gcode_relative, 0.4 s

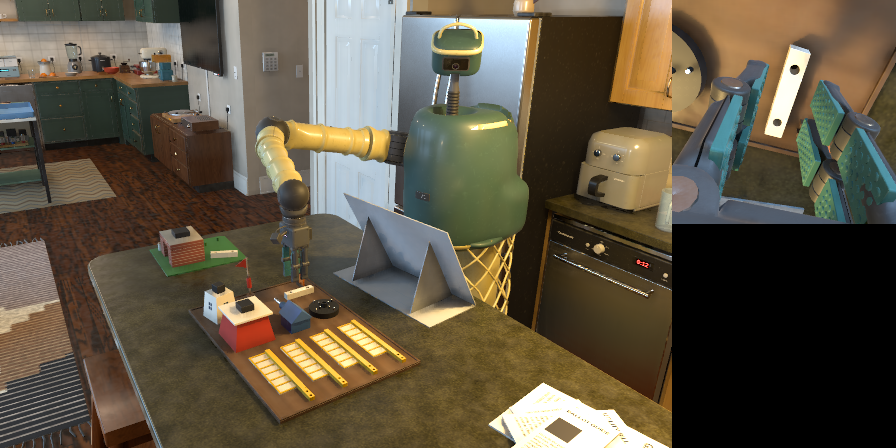R 811 1 92, 0 0 -100, -22 -98 0, 34. Base. Camera 1781 1099 797, -67 -65 -36, -70 72 0

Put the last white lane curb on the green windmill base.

G91 G1 X3.5 Y-5.6 Z-28.0 A-0.5 B-0.1 C0.5 S33.8
